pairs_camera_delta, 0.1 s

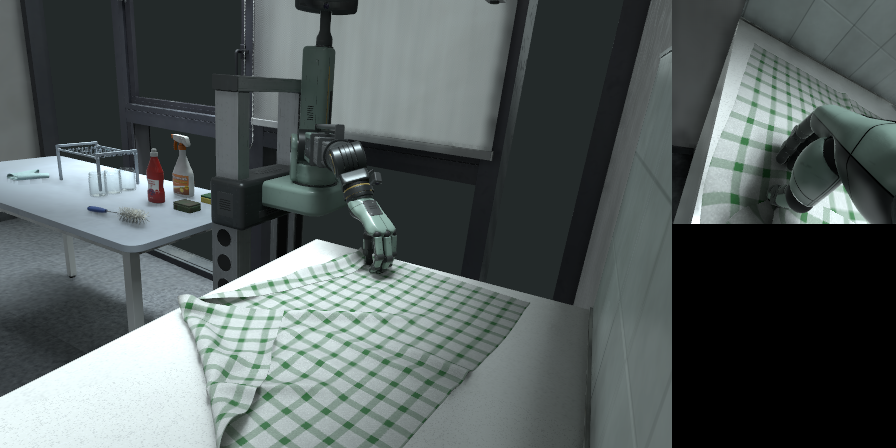R 86 83 965, -7 95 31, 57 29 -77, 27, tips 15 26 124, 21 68 126, 4 68 125, -13 68 122. Camera 1292, 7 -95 -30

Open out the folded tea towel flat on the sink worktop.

position x=-3 y=+2 z=+5 rotation rx=+0.3 ry=+0.0 rz=+0.2 grip=+13 thumb thumb_x=+0 thumb_y=-8 thumb_z=+0 index index_x=+0 index_y=+7 index_z=+0 middle middle_x=+0 middle_y=+7 middle_z=+0 ring ring_x=+0 ring_y=+4 ring_z=+0
